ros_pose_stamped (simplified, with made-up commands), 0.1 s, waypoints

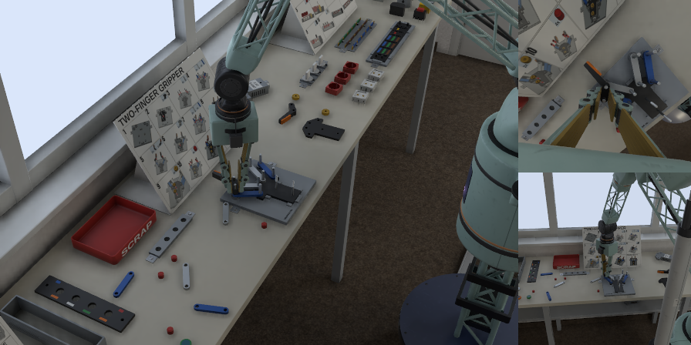R 707 316 858, 0 0 -100, -81 -59 0, 18. Base. Camera -1 1554 2105, 35 -68 -65, -89 -46 0
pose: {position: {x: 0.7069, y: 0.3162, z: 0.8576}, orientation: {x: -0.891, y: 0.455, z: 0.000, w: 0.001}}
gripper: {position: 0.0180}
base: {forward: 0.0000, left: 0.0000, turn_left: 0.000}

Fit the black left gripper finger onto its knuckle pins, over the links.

pose: {position: {x: 0.7066, y: 0.3159, z: 0.8536}, orientation: {x: -0.889, y: 0.457, z: -0.001, w: 0.001}}
gripper: {position: 0.0005}
base: {forward: 0.0004, left: 0.0000, turn_left: 0.001}
